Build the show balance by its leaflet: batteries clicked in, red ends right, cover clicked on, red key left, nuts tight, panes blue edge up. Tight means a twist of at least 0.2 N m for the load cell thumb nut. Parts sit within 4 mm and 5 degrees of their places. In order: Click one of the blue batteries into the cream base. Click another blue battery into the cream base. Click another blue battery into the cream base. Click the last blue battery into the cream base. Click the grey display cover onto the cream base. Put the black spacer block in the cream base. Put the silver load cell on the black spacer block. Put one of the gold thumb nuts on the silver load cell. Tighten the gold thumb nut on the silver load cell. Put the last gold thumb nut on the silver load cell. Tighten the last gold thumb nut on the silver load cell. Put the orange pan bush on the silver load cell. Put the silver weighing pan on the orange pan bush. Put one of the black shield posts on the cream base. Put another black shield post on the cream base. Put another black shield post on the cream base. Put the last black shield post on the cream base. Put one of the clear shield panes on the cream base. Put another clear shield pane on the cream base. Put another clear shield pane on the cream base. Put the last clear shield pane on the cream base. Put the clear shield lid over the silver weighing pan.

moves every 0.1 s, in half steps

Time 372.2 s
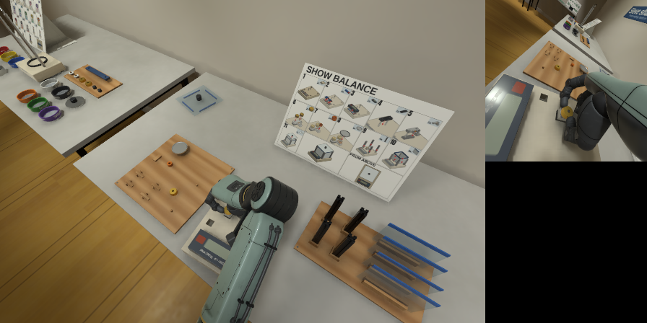C553 R488655324497600504432495573002t510540628i536569630m508553587r487550578e475623229

Rt507501499i495499499
Rt508501498i494499498
Rt509502498i494499498
Rt509502498i494498498
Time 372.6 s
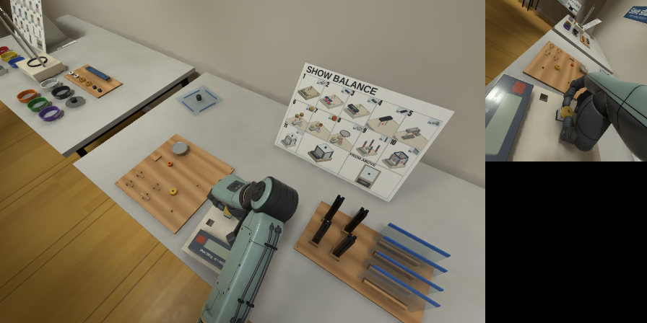C553 R488655324497600504432495573006t516538629i530573631m508553587r487550578e475623229

Rt508502498i495496498
hold
Rt503498500i498501500
Rt502496500i499504500
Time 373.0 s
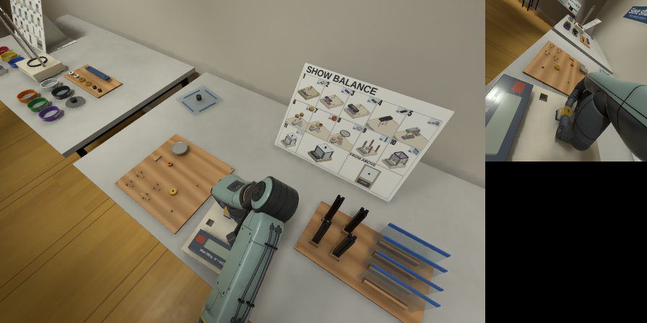C553 R488655324497600504432495573009t523536629i524575631m508553587r487550578e476623230

hold
Rt496498499i503503499
Rt490500500i509499500
Rt485502500i514496500
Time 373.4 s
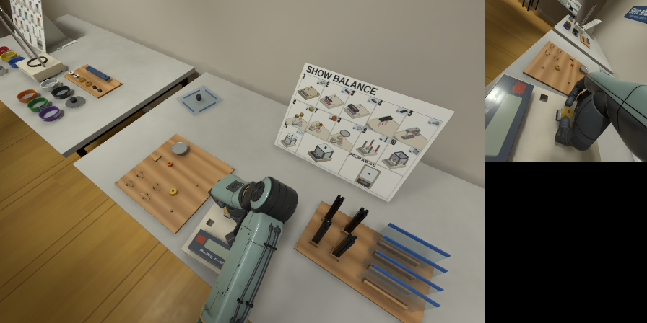C553 R488655324497600504432495573014t519533628i527579631m508553587r487550578e475623229

Rt487504500i512494500
Rt493505499i505494499
Rt500507499i499493499
Rt504508499i496493499
